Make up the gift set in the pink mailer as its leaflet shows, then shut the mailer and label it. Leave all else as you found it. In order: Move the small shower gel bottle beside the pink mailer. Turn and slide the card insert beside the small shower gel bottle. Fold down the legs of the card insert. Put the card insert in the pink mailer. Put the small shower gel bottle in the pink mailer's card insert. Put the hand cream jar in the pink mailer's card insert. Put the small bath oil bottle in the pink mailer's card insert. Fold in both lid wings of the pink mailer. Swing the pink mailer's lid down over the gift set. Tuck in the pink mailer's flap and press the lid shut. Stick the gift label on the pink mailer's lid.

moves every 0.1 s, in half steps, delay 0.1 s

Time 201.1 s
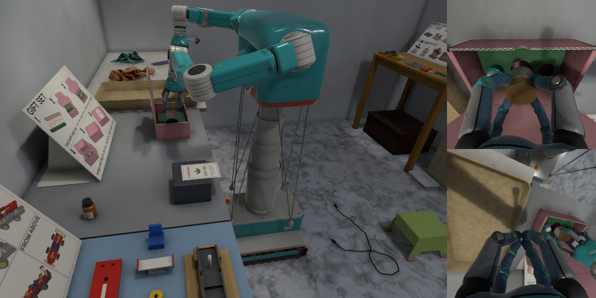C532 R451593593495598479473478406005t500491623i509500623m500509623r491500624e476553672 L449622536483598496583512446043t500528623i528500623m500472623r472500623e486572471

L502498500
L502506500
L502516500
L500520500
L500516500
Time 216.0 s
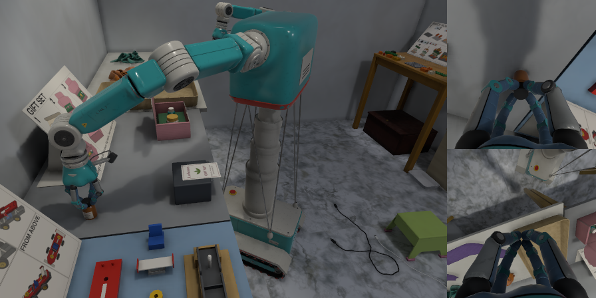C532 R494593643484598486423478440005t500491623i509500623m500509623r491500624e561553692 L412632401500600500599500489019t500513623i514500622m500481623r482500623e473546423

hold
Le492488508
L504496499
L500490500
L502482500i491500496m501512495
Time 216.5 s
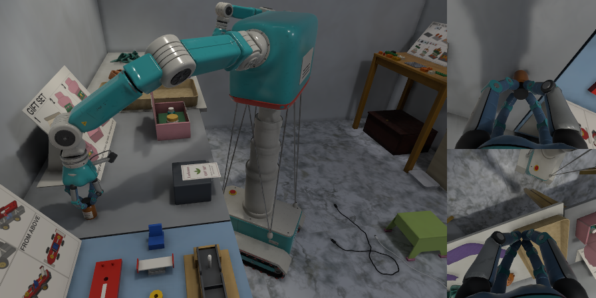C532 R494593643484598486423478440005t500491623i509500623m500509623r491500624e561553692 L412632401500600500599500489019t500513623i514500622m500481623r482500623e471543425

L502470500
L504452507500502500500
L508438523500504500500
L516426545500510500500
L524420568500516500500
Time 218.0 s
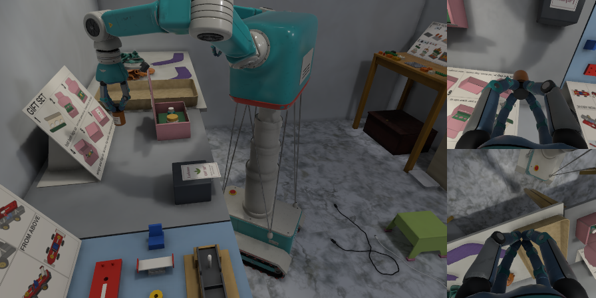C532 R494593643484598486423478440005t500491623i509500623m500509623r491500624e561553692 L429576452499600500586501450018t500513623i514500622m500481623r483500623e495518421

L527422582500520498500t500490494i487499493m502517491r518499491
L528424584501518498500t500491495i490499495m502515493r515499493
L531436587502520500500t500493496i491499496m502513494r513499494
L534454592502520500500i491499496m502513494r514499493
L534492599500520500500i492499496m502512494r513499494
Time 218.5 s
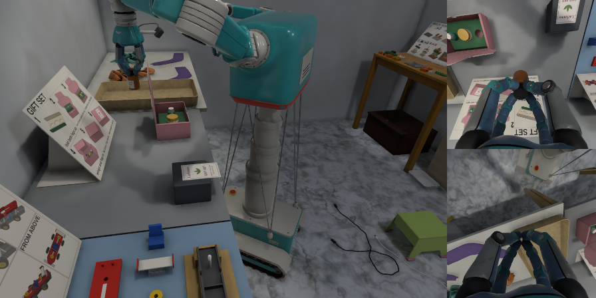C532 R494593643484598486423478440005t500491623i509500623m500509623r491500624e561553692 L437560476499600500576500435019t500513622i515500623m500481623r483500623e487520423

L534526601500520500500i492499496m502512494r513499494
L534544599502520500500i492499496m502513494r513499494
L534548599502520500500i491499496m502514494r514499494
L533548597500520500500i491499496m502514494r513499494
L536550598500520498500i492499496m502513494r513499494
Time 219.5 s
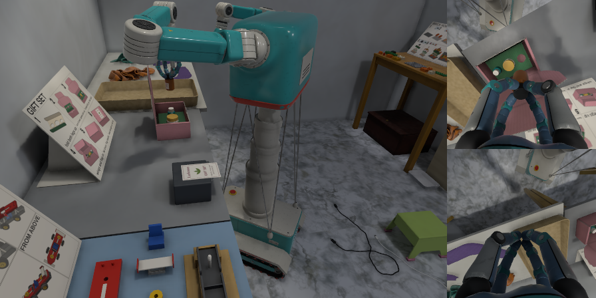C532 R494593643484598486423478440005t500491623i509500623m500509623r491500624e561553692 L454585526500600499549500413019t500513622i515500622m500481623r483500623e446540455

L532546591502518500500t501493497i492499496m502513494r513499494
L527534574502514500500t501492496i490499496m503515493r514499493e473520579
L521522550500510500500t501491495i489498495m503516492r516499492
L511510526500506502500t501490495i487498494m503518491r518498491
Lt501492496i490498495m503516493r515498493
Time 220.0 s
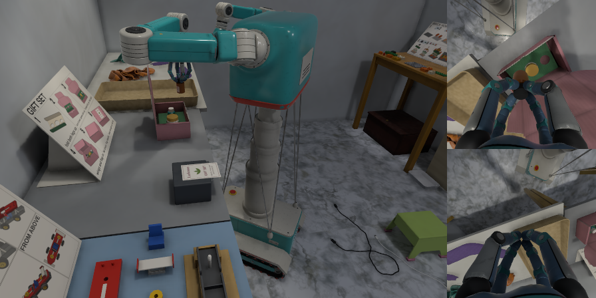C532 R494593643484598486423478440005t500491623i509500623m500509623r491500624e561553692 L460595543500600499538499408018t500513622i514500623m500481623r483500623e438547474

Lt501494497i492498496m503513494r512498494
Li492498496m503514494r512498494
L502496500i492498496m503514494r512498494
Li492498496m503514494r513498494 B500500507
Li492498496m503514494r512498494 B500500518
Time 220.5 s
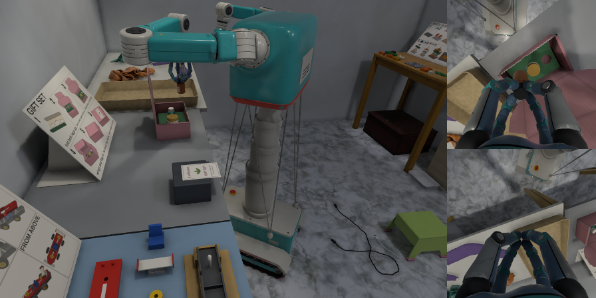C532 R493593643484598486423478440005t500491623i509500623m500509623r491500624e560553692 L459595543500600500538500408019t500513622i515500623m500481623r483500623e439547474

Li492498496m503514494r512498494 B499500533
R501498498 L503496497i491498496m503514494r512498494 B499501545
R500498498 Li491498496m503514494r512498494 B499503555
L500498498t501494497i491498496m503514493r512498494 B499504564
Lt501494497i491498496m503514493r512498494 B499505571
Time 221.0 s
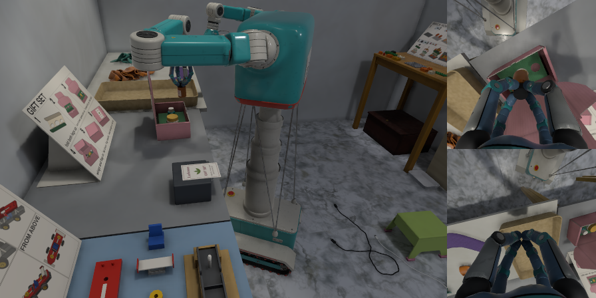C532 R479593633487598483434478428005t500491623i509500623m500509623r491500624e537553692 L463595528500600500553500415019t500513622i515500622m500481623r483500623e454547457

R501496498 L501496498t501494497i491498496m503514493r512498494 B499508574
Li491499496m503514494r512498495 B499510574
Li491499496m503514494r512498495 B499512575
Li491499496m503514494r512498495 B498514570
Lt501494497i491499496m503514493r512498494 B497517560
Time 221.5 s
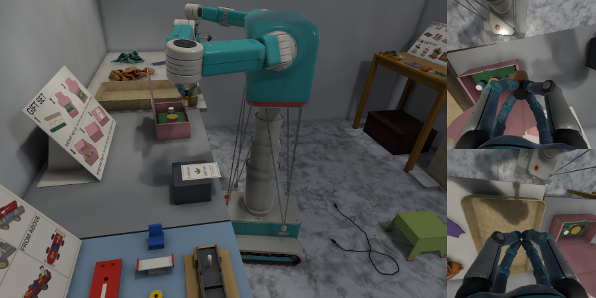C532 R457593609492598480458479412005t500491623i509500623m500509623r491500624e497553684 L472595504500600500576500435019t500513622i514500622m500481623r482500623e483547434

Lt501494497i491499496m503514493r512498494 B496520553
Lt501494497i491499496m503514493r512498494 B496522544
Lt501494497i491499496m503514494r512498495 B496524536
Lt501494497i491499496m503514494r512498495 B496525525
R502496501 Lt501494497i491499496m503514494r512498495
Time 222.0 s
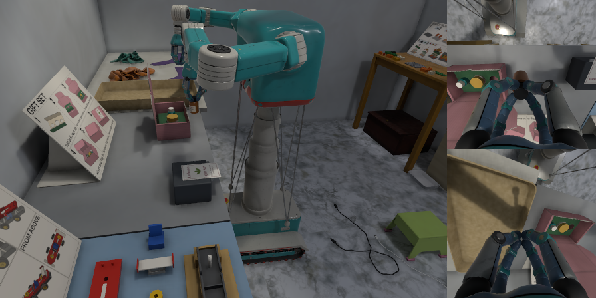C532 R450593597495598479470479407005t500491623i509500623m500509623r491500624e477553676 L478595496500600500584500445019t500513622i514500622m500481623r482500623e500547427

R505496503 L502496501t501494497i491499496m503514493r512498494
Lt501494497i491499496m503514493r512498494
Lt501494497i491499496m503514493r512498494
Lt501494497i491499496m503514494r512498495
Lt501494497i491499496m503514494r512498495
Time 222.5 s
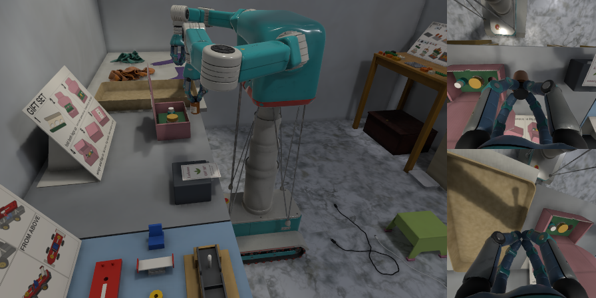C532 R450593597495598479470478407005t500491623i509500623m500509623r491500624e477553676 L479595495500600500584500446019t500513622i514500622m500481623r482500623e501547427

Lt501494497i491499496m503514494r512498495
Lt501494497i491499496m503514493r512498494
Lt501494497i491499496m503514493r512498494
Lt501494497i491499496m503514493r512498494
L500498502t501494497i491499496m503514494r512497495 B500500500
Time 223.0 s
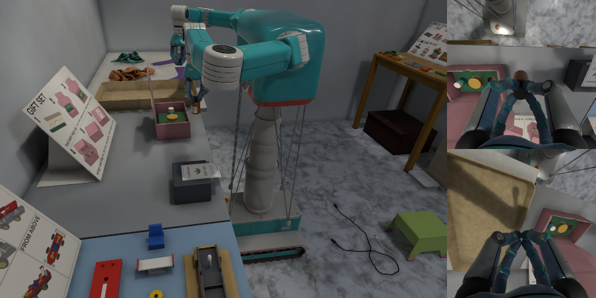C532 R450593597495598479471478407005t500491623i509500623m500509623r491500624e477553675 L479595495500600500584500446019t500513622i514500622m500481623r482500623e502547426

L484506519t501494497i491499496m503514494r512497495
L462518537t501494497i491499496m503514494r512497495
L445526558t501494497i491499496m503514493r512497494
L433532569t501494497i491499496m503514493r512497494
L426536575500498500500t501493497i490499496m503515493r513497494
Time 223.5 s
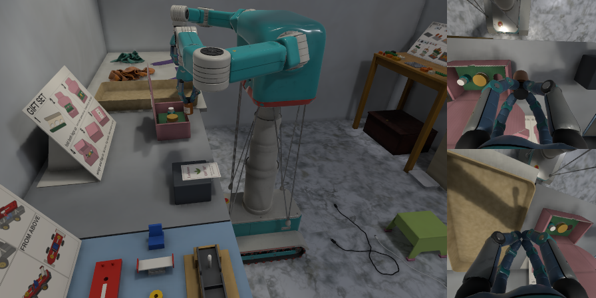C532 R450593597495598479471478407005t500491623i509500623m500509623r491500624e477553675 L466602508500600500584499446019t500513622i514500623m500481623r482500623e492551438

L426538573t501492496i489499495m504516492r515497493
L436544564t501491495i487498493m504518491r516497492
L449552550t501490495i487498493m504519490r517497491
L470556528t501490495i487498493m504518491r517497491
L490552509t501491495i487498493m504517491r517497491
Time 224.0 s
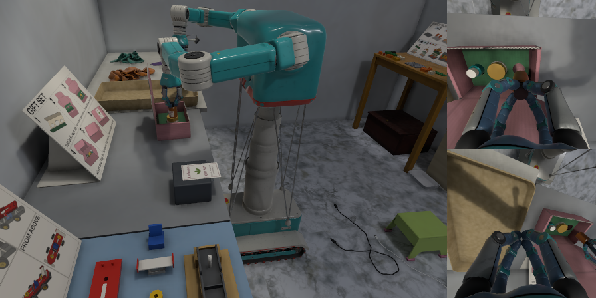C532 R450593597495598479471478407005t500491623i509500623m500509623r491500624e477553675 L452614521501600499585499447018t500513622i514500622m500481622r483500623e483559455

L500532500t501493496i489498495m504515493r514497493
Lt501494497i491499496m503513494r512497495
L502498500500500502500t501494497i491499496m503513494r512497495
Lt501494497i491499495m503514493r512497494
Lt501494497i491499495m503514493r512497494
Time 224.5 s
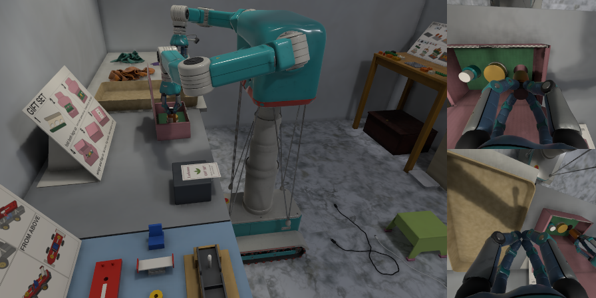C532 R450593597495598479471478407005t500491623i509500623m500509623r491500624e477553675 L452619521500600500585500447019t500513622i514500623m500481623r482500623e484562455

L504504501t501494497i491499495m503514493r512497494
L507512502t501494497i491499496m503514493r512497494
L507516502t501494497i491499496m503514493r512497494
L506514500t501494497i491499496m503514493r512497494
L506508500t501494497i491499496m503514494r512497495
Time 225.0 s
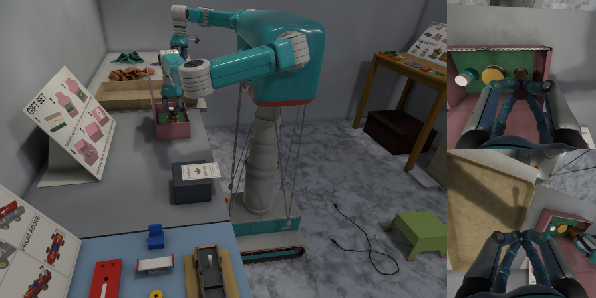C532 R450593597495598479471478407005t500491623i509500623m500509623r491500624e477553675 L453623521500600500585500447019t500513622i514500622m500481622r482500623e484564455

Lt501494497i491499496m503514494r512497495
Lt501494497i491499496m503514494r512497495
Lt501494497i491499496m503514493r512497494
L500496500t501494497i491499496m503515493r512497494
L500500500t501494497i491499496m503514493r512497494
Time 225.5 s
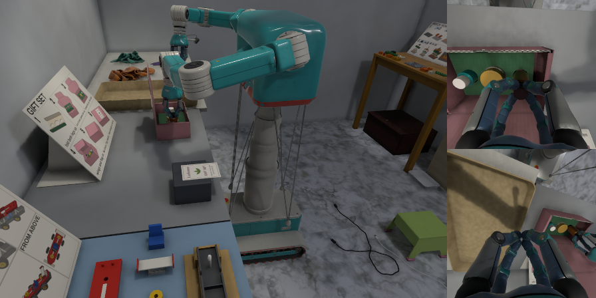C532 R450593597495598479471478407005t500491623i509500623m500509623r491500624e477553675 L453623521500600500585500447019t500513622i514500622m500481622r482500623e484565455

L502504500t501494497i491499496m503514493r512497495
L502508500t501494497i491499496m503514493r512497495
L502508500t501494497i491499496m503514494r512497495
L502508501t501494497i491499496m503514494r512497495
L502506501t501494497i491499496m503514493r512497494
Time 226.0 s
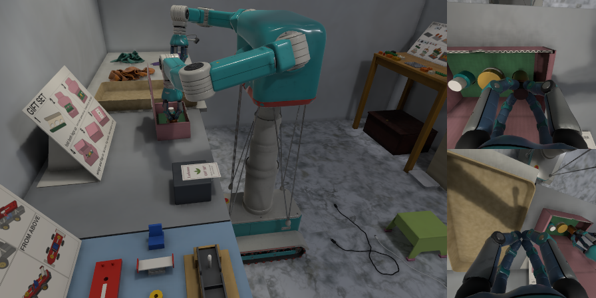C532 R450593597495598479471478407005t500491623i509500623m500509623r491500624e477553675 L453626521500600500585500447019t500513622i514500622m500481623r482500623e484566455

L500506500t501494497i491499496m503514493r512497494
L500508500t501494497i491499496m503514493r512497494
L502508500t501494497i491499496m503514494r512497495
L502508500t501494497i491499496m503514494r512497495
L502506500t501494497i491499496m503514494r512497495
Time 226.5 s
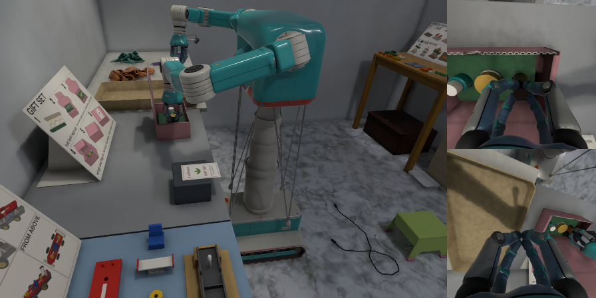C532 R450593597495598479471478407005t500491623i509500623m500509623r491500624e477553675 L453629521500600500585500447019t500513622i514500622m500481623r482500623e485568456

L502506500t501494497i491499496m503514493r512497494
L502506500t501494497i491499496m503514493r512497494
L502506501t501494497i491499496m503514493r512497494
L500504502t501494497i491499496m503514494r512497495
Lt501493497i490499495m503515493r513497494
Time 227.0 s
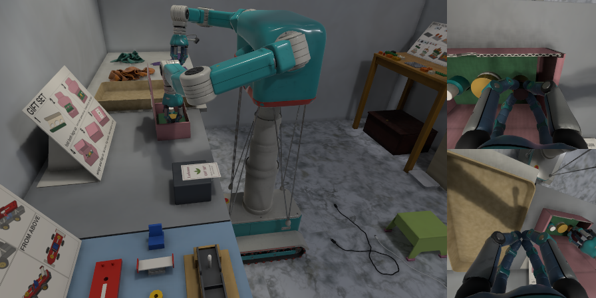C532 R450593597495598479471478407005t500491623i509500623m500509623r491500624e477553675 L453631521500600500585500447019t500513622i514500622m500481622r483500623e485569456

L502498500t501492496i488498494m503517492r515497493
Lt501491495i487498493m503518491r516497492
Lt501491495i487498493m504517491r516497492
Lt501491495i487498494m504516492r516496492
Lt501491496i488498494m504516492r516496492
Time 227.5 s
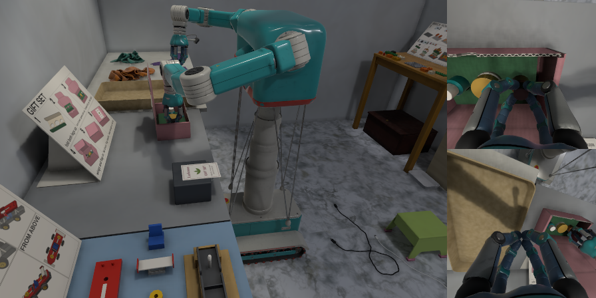C532 R450593597495598479471478407005t500491623i509500623m500509623r491500624e477553675 L453631521500600500585500447018t500513622i514500622m500481622r483500623e485569456

Lt501491496i488498494m504516492r516496492
Lt501492496i489498494m503515493r515497493
Lt500496498i495499498m502507497r507498497
Lt500501500i501500500m500499500r499500500
Lt500502500i502500500m500498500r498500500
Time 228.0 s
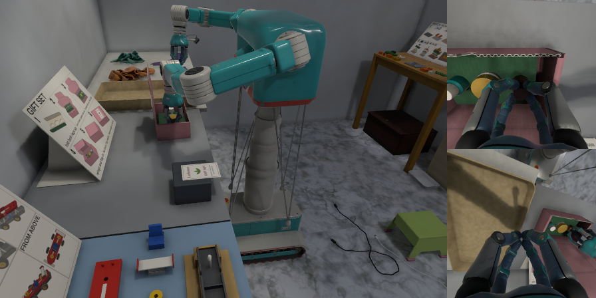C532 R450593597495598479471478407005t500491623i509500623m500509623r491500624e477553675 L453631521500600500585500447021t500514623i515500623m500479623r481500623e485569456

Lt500503500i503500500m500498500r497500500
Lt500504500i504500500m500497500r497500500
Lt500509500i509500500m500492500r493500500
Lt500509500m500494500r495500500
Lm500498500
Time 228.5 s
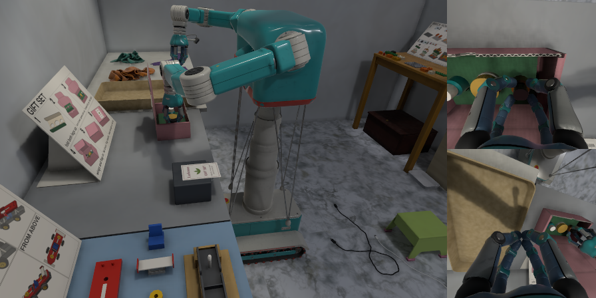C532 R450593597495598479471478407005t500491623i509500623m500509623r491500624e477553675 L453631521500600500585500447037t500524623i524500622m500473623r475500623e485569456

hold
hold
hold
R493498481498494500500t500494500i506500500m500505500r495500500 L502472501t500507500i507500500m500494500r493500500
R486498460494486501500t500486500i514500500m500514500r486500500 L506446500t500512500i513500500m500488500r488500500
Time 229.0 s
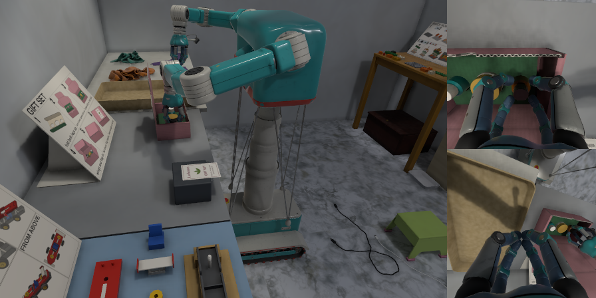C532 R450593596495598478472478407007t500490623i510500623m500510623r490500624e476554674 L453630521500600500585500447041t500527623i526500623m500473623r473500623e485568456

R477498444492482500500t500479500i522500500m500522500r478500500 L508428492502504501500
R476498438490480501500t500477500i524500500m500524500r476500500 L513424480505508503500
R480498445492482502500 L520424458510518508500i503500500m500497500
R486496460494486501500t500492500 L525428436513526511500
R493494479496492501500 L528432423516530514500
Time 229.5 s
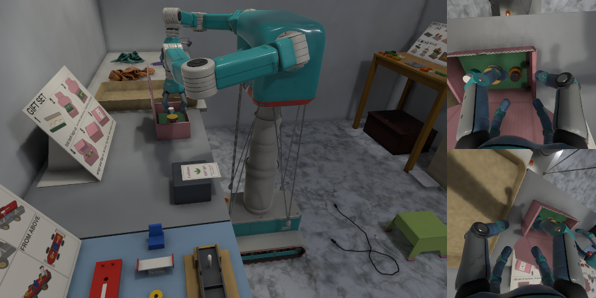C532 R444593581499596471488471405061t500462623i537500623m500537623r463500624e468558664 L458609511493599509575511435061t500537623i538500623m500462623r463500623e489559442

L528438423518532514500
R502498500 L526440425516532513500
L525444430516530513500
L520454443513524509500
L514466459508516506500
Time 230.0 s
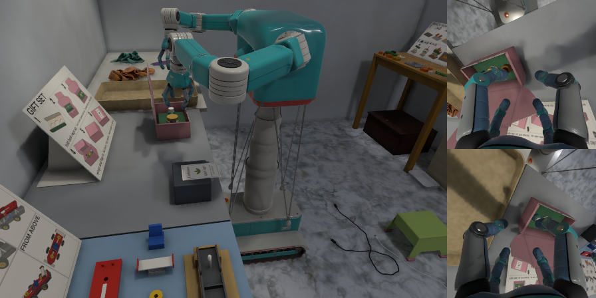C532 R444594580499596470489470405062t500462623i538500623m500538623r462500624e468558663 L464596493487596525554528421062t500537623i538500623m500462623r463500623e509552420

L507480480503508503500
hold
hold
L502496501500500500500
R498494499498500500500 L498494500503502503500
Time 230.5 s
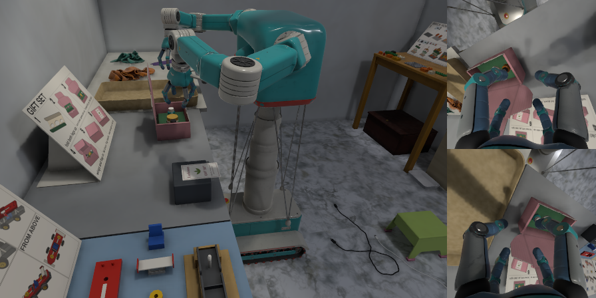C532 R444594581499596470488470405062t500462623i538500623m500538623r462500624e468558663 L464594492486596526552529420062t500537623i538500623m500462623r463500623e512551418

R479488489487494507500 L473488501510506514500
R455482478475488515500 L446484499519512524500
R434478469464484520500 L424478501525516535500e515516492
R425474464456482524500 L414474502529518542500e515522492
R424476462457482525500 L416480503529518542500
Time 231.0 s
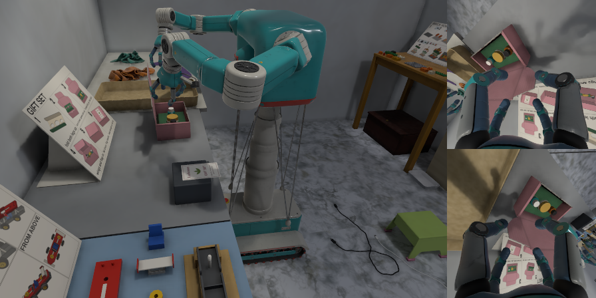C532 R430589574492584447504447415062t500462623i538500623m500538623r462500624e469563663 L448590492468584545533554422062t500537623i538500623m500462623r463500623e515555416

R435486463464484522500 L428492508523516533500
R458504463477488514500 L449510517514508521500
R479524466487494507500 L472530526
R493536467 L483540529502496500500
R498538469500504498500 L488538524502490493500
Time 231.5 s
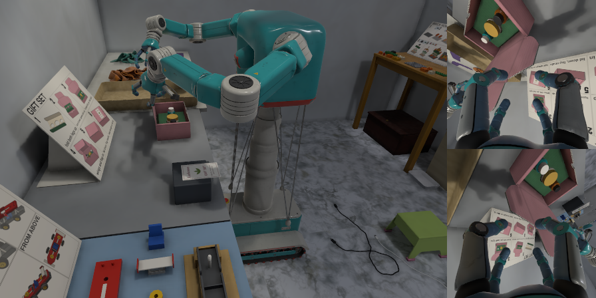C532 R420592563489571431518433428062t500462623i538500623m500538623r462500624e467572657 L435595497459572556519567428062t500537623i538500623m500462623r463500623e512564420

R500530477503516489500 L491526515504478484500
R498518486505530480500 L498512507507468478500
R500506494506536474500 L500502502507464471500
R502504500505534470500 L502502500510466466500
R500502502506530466500 L502504500511472462500
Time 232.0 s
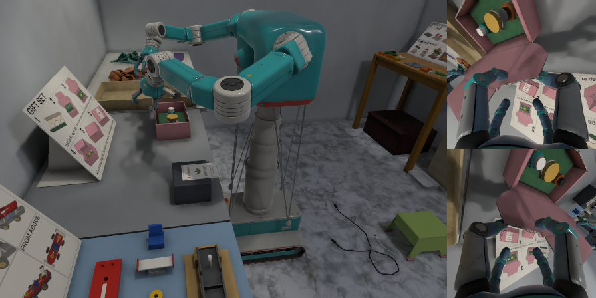C532 R419598560488577437483436425062t500462623i538500623m500538623r462500624e465573653 L434600499463578550555562444062t500537623i538500623m500462623r463500623e508565423

R502502501507526463500 L502504501510476460500t500501501
R502504500507522461500 L502504501512478460500
R504504501506522459500 L504504501512478460500
R504504501506522459500e487488474 L504506501512478460500
R504504499506522459500 L505506503513476462500i499500501
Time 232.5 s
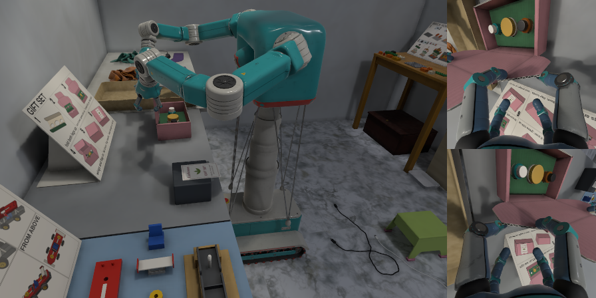C532 R420600561506583444446455429062t500462623i539500623m500538623r462500624e462570647 L435602499483583554584540464062t500538624i539500623m500462623r463500623e503565427

R506504499505526464500t500501500i499500500 L507504504509468469500i498500501
R510504499507532469500 L512502505504460476500
R513500501507538480500i498500500 L514500507500454484500i497500500
R515498502507542488500 L515498511497452488500i497500500e506484490
R518500497508546492500i497500500 L517498516496452491500i497500499e500480494
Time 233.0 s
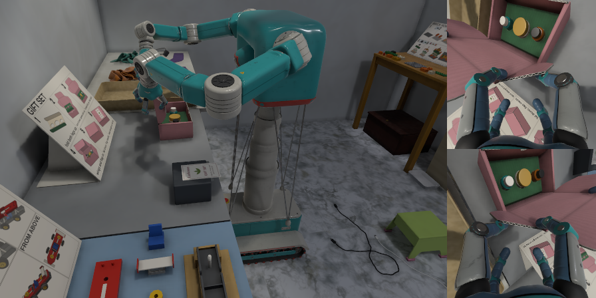C532 R422601561506584446418473449061t500463623i539500623m500538623r462500624e462570646 L438603501478585548597525500062t500538624i538500624m500462623r463500623e503564427

R519500493508548492500i497500499 L514496523496456491500i497500499
R520498482506546492500t500499500 L508496531504472493500t500500499
R520498474504538493500 L503496534512494497500i501500500
R518496473494510493500 L501496527517518502500
R512494476483482496500t500499500e503512495 L500494515520534507500t500499500
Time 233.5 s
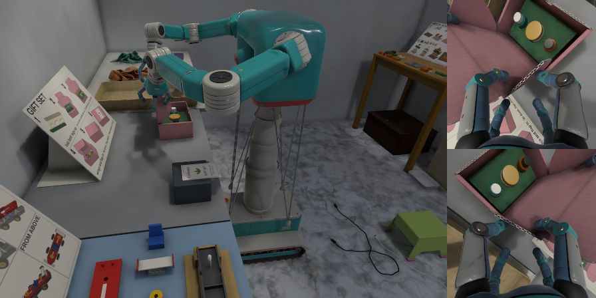C532 R426602556497585448406480472062t500463623i536500622m500538623r462500624e462570647 L439603507477583550597520511063t500538623i536500623m500462623r463500623e502564428

R507494486479466497500i502500501 L501494510523542509500i501500500
R506492490477460498500 L501492510521544509500
R506494492477458498500 L500494508521542509500
R504494493477460500500 L500494508521542509500
R504494493477460500500 L500494508521542509500
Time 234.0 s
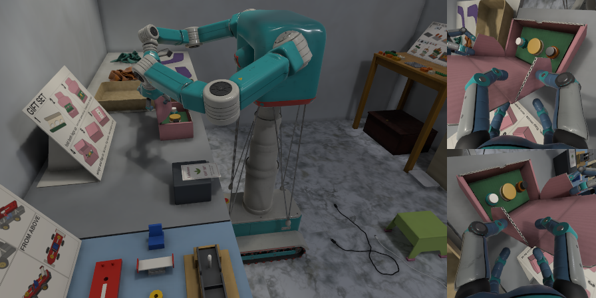C532 R428601553519573435420473446063t500461623i538500623m500538623r462500624e463575644 L439602510495570572593529478063t500538623i537500623m500462623r463500623e502572431

R506494490479458499500 L501494510521542509500
R504494491479458499500t500501500 L505496513516540514500
R506494490478460502500 L514498513512536522500t500498500
R515496494480464509500t500502500 L528504513502524532500
R524500496482470519500 L540510512494510543500
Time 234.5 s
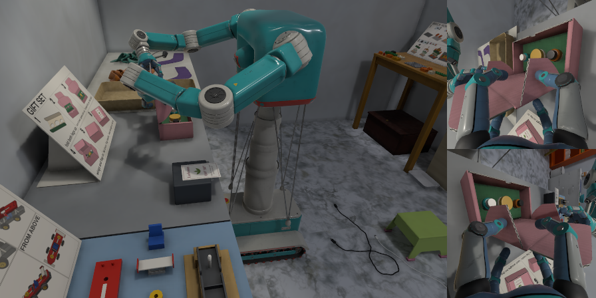C532 R430600551543561434445459427064t500460623i538500623m500538623r462500624e461577634 L442602513509561578575548454062t500537623i537500623m500462623r463500623e500577436

R533506502486482533500t500503500 L548516510490502548500
R541512508488494542500 L548520510490500548500t500500501
R544516511489498546500t500504499 L544524511489500546500m500502501
R541520508491500546500t500504499 L540528510489500546500
R539524507491500544500e536524559 L535532509489500546500m500504500
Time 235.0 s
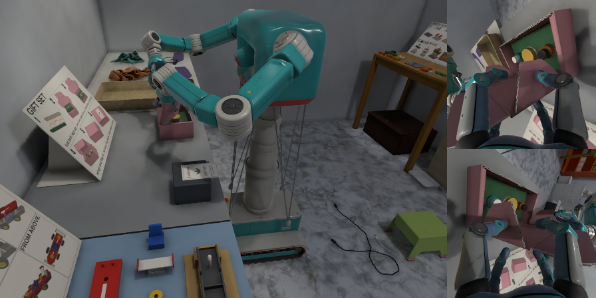C532 R439604553525567430471436429062t500462623i538500623m500538623r462500624e468584647 L452608515481567572548570447065t500537624i537500623m500459623r463500623e513581425

R537526507489500544500 L535534508489502546500m500505500
R534528506489500546500 L531534507489502544500m500506500
R530528505490500542500 L524530506490500540500m500507500
R517516502494500526500 L513520503494498524500e524518496
R506504500 Lt500500499m500506499
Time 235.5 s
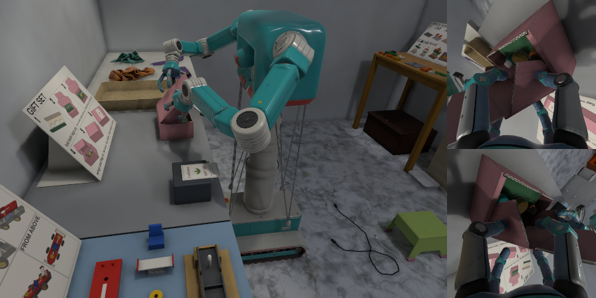C532 R447611555500565424497424435061t500463623i538500623m500538623r462500624e478591659 L458615517457562566520578441063t500537624i537500623m500461624r463500623e523587422

Rt500501501
L500500500m500506499
Lm500505499
R504506499498500507500t500501500
R513518501493500522500
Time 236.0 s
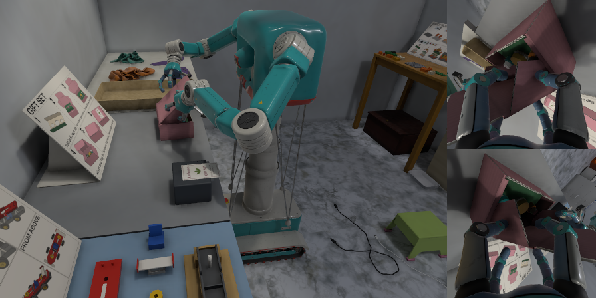C532 R447611555499565424499424435061t500463623i538500623m500538623r462500624e479591660 L458616517458562566521578441062t500538623i537500623m500463623r463500623e523587422

R515520502494500526500t500500499 Lm500504499
R511512501t500499500
R504502499499500504500 Lm500503499
hold
Rt500499501 Lt500499501m500502500
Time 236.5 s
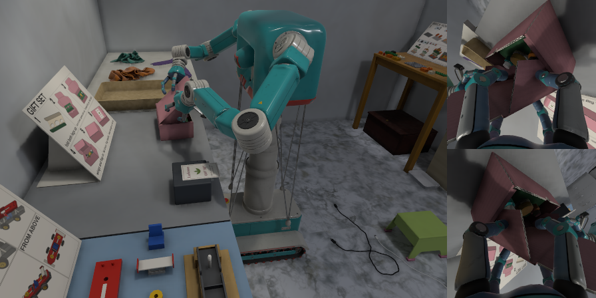C532 R449614555491562422509422438061t500463623i538500623m500538623r462500624e483594662 L458616517458562566521578441061t500538623i537500623m500464623r463500623e523587422

R503502505502504500500 L508502498496494499500m500501500
R508512516509512502500 L522508490489484499500
R514520523516518504500t500499500 L531516486487476497500t500499500m500501500
R519522524515516502500 L534520487487474497500
R519526518513512501500 L531524492489480497500
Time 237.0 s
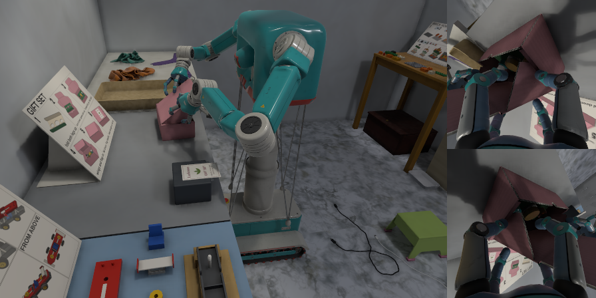C532 R451618559483568429503428431065t500462624i538500623m500540623r462500624e485595664 L463619514450568554532572438062t500537624i537500623m500462623r462500623e526592423

R519528512508508498500m500497500 L527526499493490496500
R516520506503504497500t500501500m500496500 L519520501497496495500
L509508502
Rm500495500
Rm500495499 L500498500500500500500
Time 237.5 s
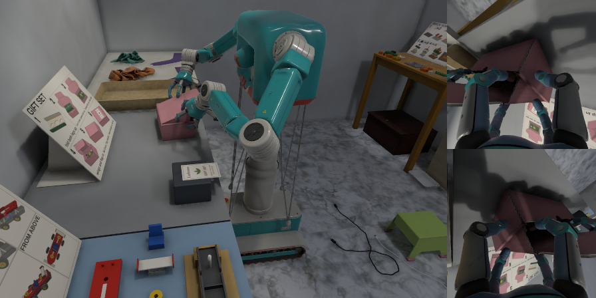C532 R454623561481570432499430428063t500462624i538500623m500539624r462500624e488597665 L467624514449571549537569438062t500537624i537500623m500462623r462500623e529596425

hold
R493486498500498500500 L496486499502500500500
R482468492500494498500m500496499 L484464496503500497500
R474450494499494488500 L478446487505500488500t500501500
R475440506504496474500 L486436477508500475500m500499500
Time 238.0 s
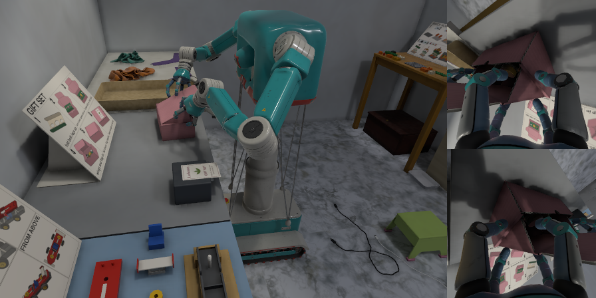C532 R450618560486571431499430428060t500462624i538500623m500536623r462500624e483593664 L464618513452572551540569440060t500537624i537500623m500464623r462500623e525591423

R483434521507498471500m500500501 L500430469510500473500
R492428535505500480500m500502501 L513426462507500480500
R498444533503500489500 L517442469503500489500m500499500
R501470518m500502500 L511470485
hold
